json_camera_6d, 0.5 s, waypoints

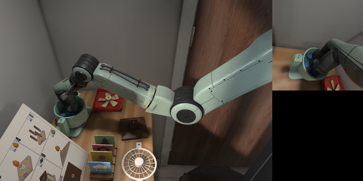R -273 69 829, 0 76 64, -83 -36 42, 8, tips 19 36 149, 21 74 151, 8 53 79, -14 50 69. Base. Camera 1426, 0 -76 -65
{"arm": {"position": [-0.273, 0.069, 0.829], "rotation": [-0.557, 0.533, -0.637, -0.831, -0.362, 0.423], "gripper": 0.008, "thumb": [0.019, 0.036, 0.149], "index": [0.021, 0.074, 0.151], "middle": [0.008, 0.053, 0.079], "ring": [-0.014, 0.050, 0.069]}, "base": [0.000, 0.000, 0.000]}

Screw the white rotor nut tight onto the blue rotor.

{"arm": {"position": [-0.273, 0.069, 0.828], "rotation": [-0.865, 0.319, -0.387, -0.501, -0.558, 0.661], "gripper": 0.000, "thumb": [0.020, 0.044, 0.147], "index": [0.022, 0.066, 0.149], "middle": [0.008, 0.052, 0.079], "ring": [-0.014, 0.050, 0.070]}, "base": [0.000, 0.000, 0.001]}
